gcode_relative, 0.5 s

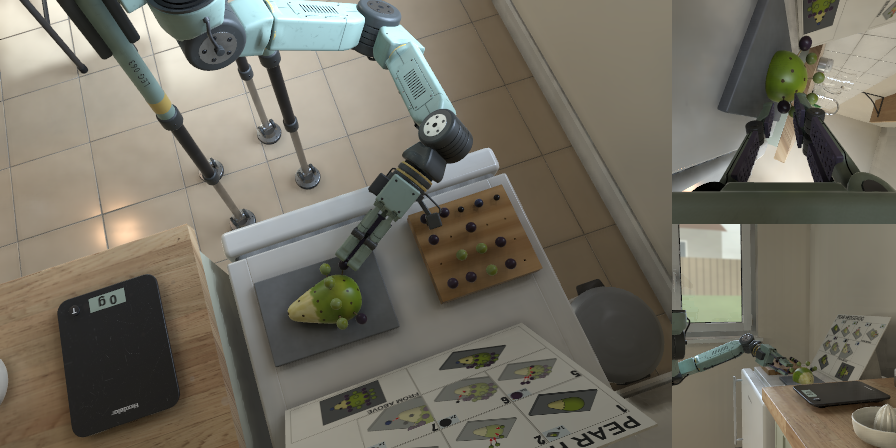R 672 -20 907, 20 -93 -31, 24 -26 93, 25. Base. Camera 861 -132 1699, -30 14 -94, 59 81 -6

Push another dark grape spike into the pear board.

G91 G1 X-2.3 Y9.6 Z2.8
